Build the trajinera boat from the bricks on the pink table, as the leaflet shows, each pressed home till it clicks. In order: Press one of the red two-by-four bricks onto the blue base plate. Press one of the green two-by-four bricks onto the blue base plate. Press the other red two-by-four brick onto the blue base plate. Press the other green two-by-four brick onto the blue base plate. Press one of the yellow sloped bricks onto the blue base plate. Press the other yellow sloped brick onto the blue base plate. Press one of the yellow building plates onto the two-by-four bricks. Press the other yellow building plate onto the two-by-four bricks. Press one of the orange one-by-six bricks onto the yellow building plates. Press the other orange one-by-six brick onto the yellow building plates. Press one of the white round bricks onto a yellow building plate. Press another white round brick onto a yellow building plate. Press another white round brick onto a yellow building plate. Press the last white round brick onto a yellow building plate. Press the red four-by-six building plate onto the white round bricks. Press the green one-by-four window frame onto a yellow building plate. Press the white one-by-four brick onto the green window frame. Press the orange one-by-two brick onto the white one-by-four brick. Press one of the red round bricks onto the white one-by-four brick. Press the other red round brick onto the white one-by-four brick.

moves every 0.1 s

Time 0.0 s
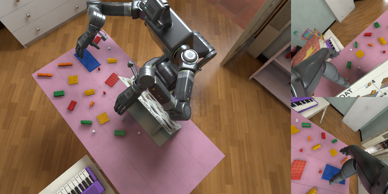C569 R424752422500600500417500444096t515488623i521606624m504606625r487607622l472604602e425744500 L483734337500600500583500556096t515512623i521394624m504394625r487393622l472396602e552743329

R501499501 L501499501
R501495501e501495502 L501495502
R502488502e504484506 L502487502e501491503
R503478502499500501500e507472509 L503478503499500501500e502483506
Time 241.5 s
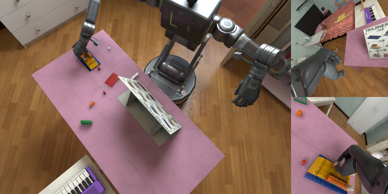C569 R403790437500600499425499433004t515532624i516557626m507545563r490543556l478542551e441714525 L608705335500600500531500595026t515474624i521433626m504433625r488432622l472430609e669711377

R500505501
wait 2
R500503501t501508498i501492498
R500501501t500499500i500499500
Ri500501500
Rt500498500i500501500
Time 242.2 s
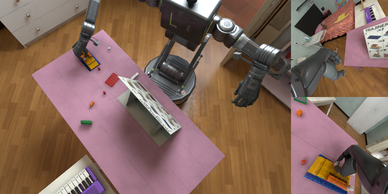C569 R403790437500600500425500433006t515530624i516559626m507545563r490543556l478542551e441714525 L607706335500600500531500595026t515474624i521433626m504433625r488432622l472430609e669711377

Rt500498500i500502500
Rt500497500i500502499
Rt500492500i499511499m500499504r500498504l500499503
Ri499511499
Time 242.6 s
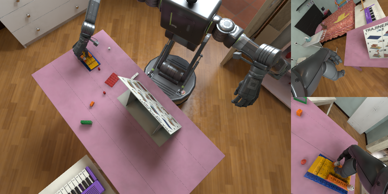C569 R403790437500600500425500434015t515525624i516566626m507544565r490542558l478541552e441715525 L607705335500600500531500595026t515474624i521433626m504433625r488432622l472430609e669711377

Rt500496500i499508500m500499508r500498507l501498506
Rm499499507l500499503
R500495500t500501500m499500506r500500504l500500503
R500489500m500500502r500500502l500500502
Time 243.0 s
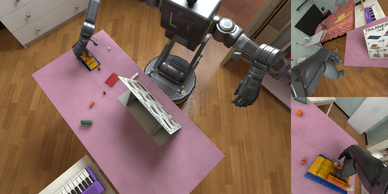C569 R403789437500600500425500434019t515523624i515571626m506543573r490541564l478540557e441714525 L607705335500600500531500595026t515474624i521433626m504433625r488432622l472430609e669711377

R502478502500499500500m500500502r500500502
R504467505500497500500
R512465513500493500500r500500501l501500501
R524473525500486500500
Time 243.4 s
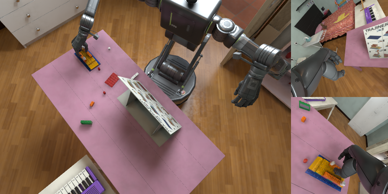C569 R406778440500600500430500429018t515523624i515571626m506543574r490541565l479540558e443714531 L607706334500600500531500595026t515474624i521433626m504433625r488432622l472430609e669711377

R534485533500481500500
R539492535500479500500l500499501
R541497534500480499500e530511541
R543501532500480499500e532512538
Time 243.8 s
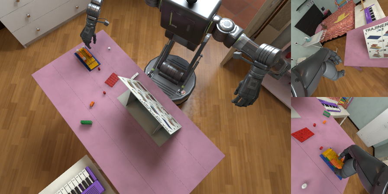C569 R421775454500600500452499412018t515523624i515571626m506543574r490541566l479539559e454717548 L608705335500600500531500595026t515474624i521433626m504433625r488432622l472430609e669711377

R544504530500480499500e533513534
R544507529500480499500
R540515525500483499500
R533524519501486499500
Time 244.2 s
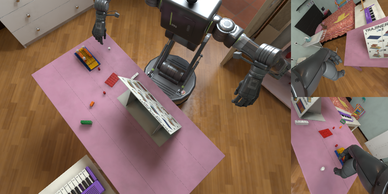C569 R438779465500600499475499403018t515523624i515571626m506543574r490541566l479539560e467721560 L608705335500600500531500595026t515474624i521433626m504433625r488432622l472430609e669711377

R522530512501491500500
R510530505e502500502
R502525501e497501498
R499517499500500499500e496501498
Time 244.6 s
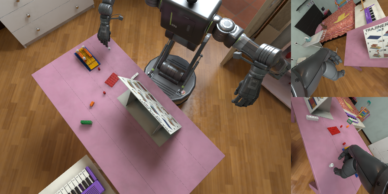C569 R442790467500600500481500402018t515523624i515571626m506543574r490541566l479539560e469721562 L608705335500600500531500595026t515474624i521433626m504433625r488432622l472430609e669711377

R499510500
R499505500
hold
R500500499
hold
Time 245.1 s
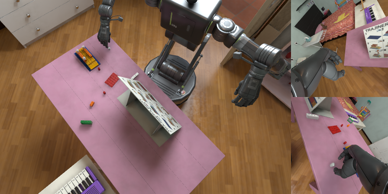C569 R442792467500600500480500402018t515523624i515571626m506543574r490541566l479539560e469721561 L608705335500600500531500595026t515474624i521433626m504433625r488432622l472430609e669711377

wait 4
R499500499
hold
hold
hold
R500506499
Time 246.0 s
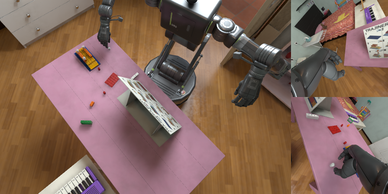C569 R442792467500600500480500402018t515523624i515571626m506543574r490541566l479539560e468721561 L608705335500600500531500595026t515474624i521433626m504433625r488432622l472430609e669711377

R500512498
R500517498
R500519498
R500517499
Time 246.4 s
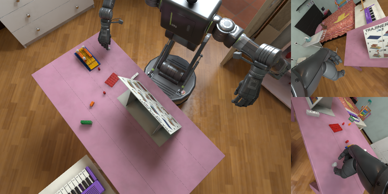C569 R442798466500600500480500402018t515523624i515571626m506543574r490541566l479539560e465720559 L608705335500600500531500595026t515474624i521433626m504433625r488432622l472430609e669711377

R500513499e492494494
R499508500
hold
R500501500
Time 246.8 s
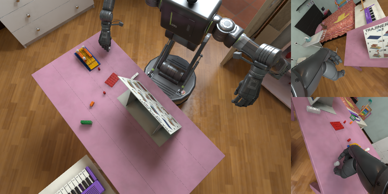C569 R442802466500600500480500402018t515523624i515571626m506543574r490541566l479539560e463719557 L608705335500600500531500595026t515474624i521433626m504433625r488432622l472430609e669711377

hold
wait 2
Rt500505500i500494500
hold
Ri500494500
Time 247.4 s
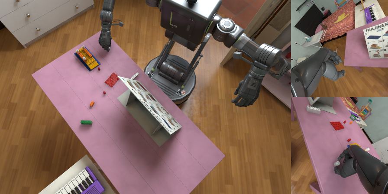C569 R442802466500600500480500402013t515527624i515567626m506543574r490541566l479539560e463719557 L608705335500600500531500595026t515474624i521433626m504433625r488432622l472430609e669711377

Rt500504500i500494500
Rt499504500i500493500
Rt500504500i501493500
R499500499500499500500t500504500i501493500
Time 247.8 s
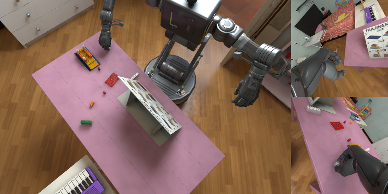C569 R442802466500600500480500402005t515531624i516560626m506543574r490541566l479539560e463719557 L608705335500600500531500595026t515474624i521433626m504433625r488432622l472430609e669711377

Rt500501500i500496499
Rt501506498i501493497m500500498r500500499l500501499
R500500500t501507498m500500497r500500497l501500497
R500497500t501509498i501492498m500500497l501500497
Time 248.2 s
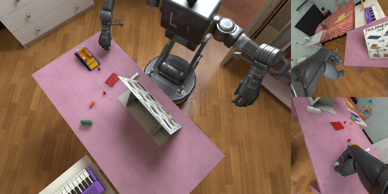C569 R442802466500600500481500402004t515531624i516558625m506543572r490541564l479539558e463718557 L608705335500600500531500595026t515474624i521433626m504433625r488432622l472430609e669711377

R500491500m500500497r500500497l501500497
R500482500m500500497r500500497l500500498
R500473500m500500497l500500498
R500474499m500500497r500500497l500501498
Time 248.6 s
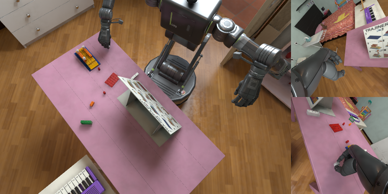C569 R442796466500600500481500402004t515532625i516558626m506544569r490540561l479539555e466718559 L608705335500600500531500595026t515474624i521433626m504433625r488432622l472430609e669711377

R500485499
Rm500501498r499501498l500501499
hold
hold
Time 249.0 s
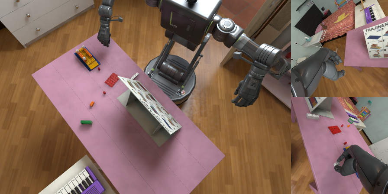C569 R442792466500600500481500402004t515532625i516558626m506545566r490541559l478540553e467718560 L608705335500600500531500595026t515474624i521433626m504433625r488432622l472430609e669711377

R499493499500501500500
R497485498500502500500
R491476493500505500500e501504501
R482470488500510500500
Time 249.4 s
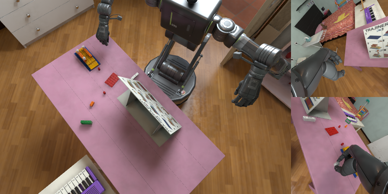C569 R439786465500600500477500403004t515532625i516558626m506545566r490541558l478540553e467718560 L608705335500600500531500595026t515474624i521433626m504433625r488432622l472430609e669711377

R471472481500516500500
R463478476500520500500
R459486471500524500500
R459492470500526500500
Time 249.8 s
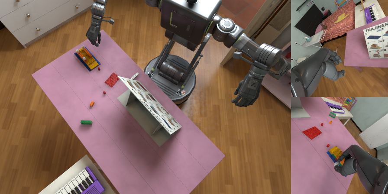C569 R425778455501600500450500414004t515532625i516558626m506545566r490541558l478540553e459718553 L608705335500600500531500595026t515474624i521433626m504433625r488432622l472430609e669711377

R462496471500525501500
R467500474500522501500
R476505480500518501500
R484509486500513501500
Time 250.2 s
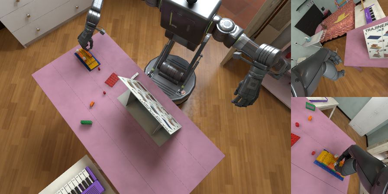C569 R413778446500600500427500431004t515532625i516558626m506545566r490541558l478540553e448715540 L607705335500600500531500595026t515474624i521433626m504433625r488432622l472430609e669711377

R492510492500507501500
R497510497
R500507500500501500500
hold
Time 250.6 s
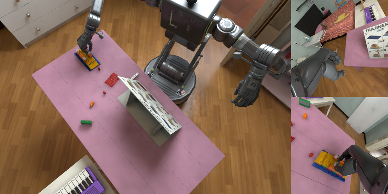C569 R412782444500600500424499435004t515532625i516558626m506545566r490541558l478540553e446715536 L607705335500600500531500595026t515474624i521433626m504433625r488432622l472430609e669711377

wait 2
R500500500
hold
R500503501
R501506501
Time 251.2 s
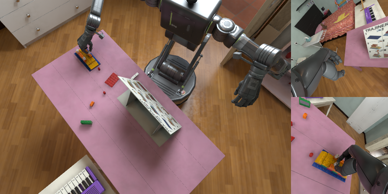C569 R412783445500600500424499435004t515532625i516558626m506545566r490541558l478540553e446715536 L607705335500600500531500595026t515474624i521433626m504433625r488432622l472430609e669711377

R501509501
R501510500
R500510500
R500509500
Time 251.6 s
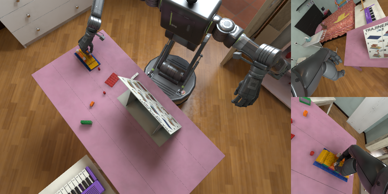C569 R412787445500600500424500435004t515532625i516558626m506545566r490541558l478540553e446715535 L607705335500600500531500595026t515474624i521433626m504433625r488432622l472430609e669711377

R500506500
R500504500
R500502500
hold
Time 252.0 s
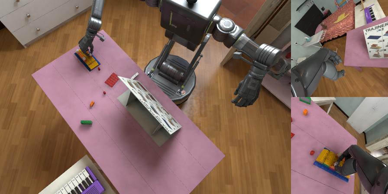C569 R412788445500600499424499434004t515532625i516558626m506545566r490541558l478540553e445715535 L607705335500600500531500595026t515474624i521433626m504433625r488432622l472430609e669711377

R500501500
hold
hold
hold
R500502501t501511497i502489496m500500498r500501499l500501499
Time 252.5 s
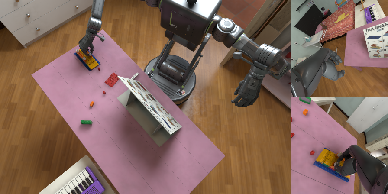C569 R412789444500600499424499434004t515532625i516558626m506545566r490541558l478541553e445715534 L608705335500600500531500595026t515474624i521433626m504433625r488432622l472430609e669711377

R500503501t501512497
R500504501m500500498r500501498l500501498
R500504500m500500498r500501498
hold
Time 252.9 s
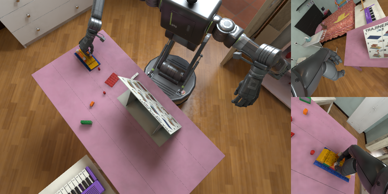C569 R412789445500600499424499434004t515532625i516557626m506545563r490543556l478542551e445715534 L608705335500600500531500595026t515474624i521433626m504433625r488432622l472430609e669711377

hold
R500503500t501513496i502487496
R500504501t502517495i503484494
R499505501t502517494
R499506501i503483493
hold
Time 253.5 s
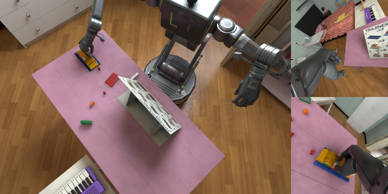C569 R412790445499600499424499435004t516532624i518557626m506545563r490543556l478542551e445715534 L608705335500600500531500595026t515474624i521433626m504433625r488432622l472430609e669711377

R500506501
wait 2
R500504500t500508498i500492497
R500502500t500499500i500499500
Ri500501500
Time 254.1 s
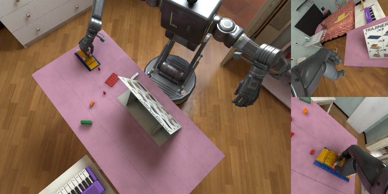C569 R412790445499600499424499435005t515531624i517558626m506545563r490543556l478542551e445716534 L608706335500600500531500595026t515474624i521433626m504433625r488432622l472430609e669711377

Rt500499500i500501500
Rt500498500i500502500
Rt500497500i500502500
Rt500492500i499511499m500499504r500500503l501498502
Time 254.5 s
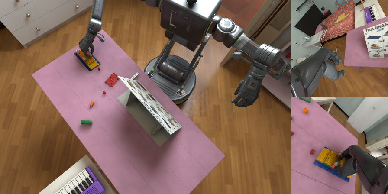C569 R412791445500600500424500434009t515529624i517560626m506545563r490543556l478542551e445716534 L607705335500600500531500595026t515474624i521433626m504433625r488432622l472430609e669711377

R500499500m500499506r500499504l500499503
Rt500497500i498508500m500500506r500497504l501498506
Rm500500506r500498505l500500504
Ri499501500m500500505r500499505l500500502
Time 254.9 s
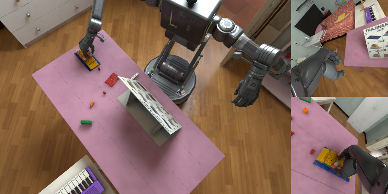C569 R412790445500600500424500434019t515523624i515570626m506544570r490540561l478540556e445716534 L607705335500600500531500595026t515474624i521433626m504433625r488432622l472430609e669711377

R500499501m500500502r500500504l500500502
Rm500500502
Rr500500502
Rm500500502l501500501
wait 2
